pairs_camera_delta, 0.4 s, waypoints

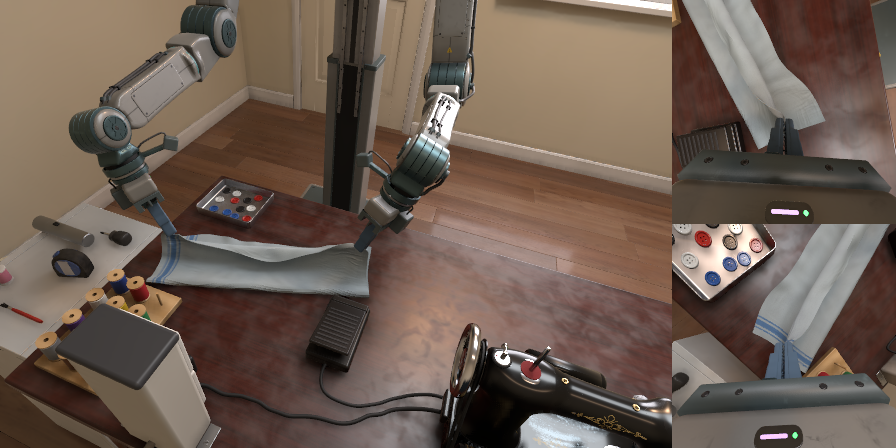R -328 8 750, 29 78 56, 55 35 -76, 2. L 52 39 754, -44 69 58, 57 -29 77, 2. Camera 597, 5 -74 -68

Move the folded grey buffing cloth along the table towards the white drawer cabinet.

R: position x=+0 y=+3 z=+60 rotation rx=+0.4 ry=-4.0 rz=-1.5 grip=-2 | L: position x=+0 y=+2 z=+54 rotation rx=+0.1 ry=+3.9 rz=+1.3 grip=-2
